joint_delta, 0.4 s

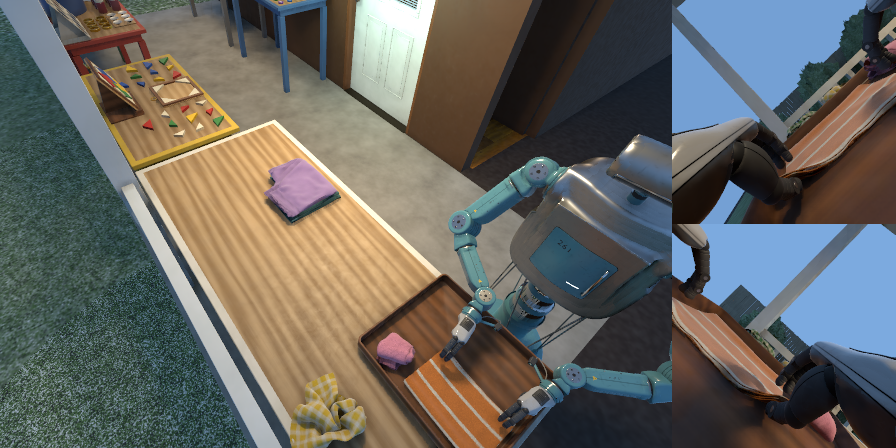R joints 38 22 -70 89 -39 -51 88, 568 -52 837, 60 10 -79, 78 12 61, 24, tips 15 27 124, 21 66 125, 4 66 125. L joints 30 36 -58 95 -39 -42 88, 570 175 837, 61 -6 -79, -79 8 -61, 25, tips 15 -27 124, 21 -67 125, 4 -67 125. Torso joints 327. Base. Camera 1131 18 1970, -41 -49 -77, -80 60 4

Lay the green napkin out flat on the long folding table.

R478522497545490479497499t500500500i500500500m501501500 L472516504539487482501499t500500500i500499499m501500500 B500500500
